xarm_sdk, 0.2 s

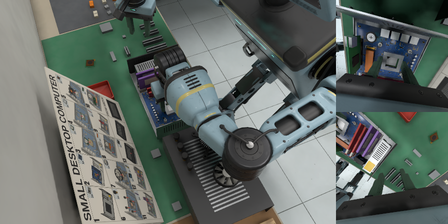R 401 -278 956, -1 0 -100, 70 -71 -1, 43. L 419 -44 836, 0 0 -100, 99 -14 0, 50. Base. Camera 668 400 1641, -24 -45 -86, -87 50 -2
right.set_servo_cartesian([401.1, -278.1, 955.9, -179.7, 0.1, 44.7])
right.set_gripper_position(331)
left.set_servo_cartesian([419.4, -44.3, 836.3, -180.0, -0.1, 81.8])
left.set_gripper_position(389)
base.move(0.0, 0.0, 0.0)

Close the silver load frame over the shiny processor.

right.set_servo_cartesian([401.2, -278.1, 955.9, -179.7, 0.1, 44.7])
left.set_servo_cartesian([419.1, -43.4, 832.4, -179.8, -0.1, 81.8])
left.set_gripper_position(340)
